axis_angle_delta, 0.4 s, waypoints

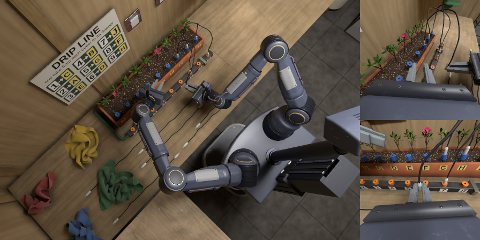R 542 48 109, 86 12 -50, 13 -99 0, 11. L 638 157 190, 34 -79 -50, -92 -40 0, 19. Base. Camera 275 393 1307, 14 -15 -98, -72 -69 0

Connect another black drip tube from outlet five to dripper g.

right position: 3.3 3.8 -1.2; rotation: 0.03 0.02 1.00 0.2; gripper: 0.0
left position: -1.7 6.3 -0.9; rotation: -0.03 0.01 -1.00 4.2
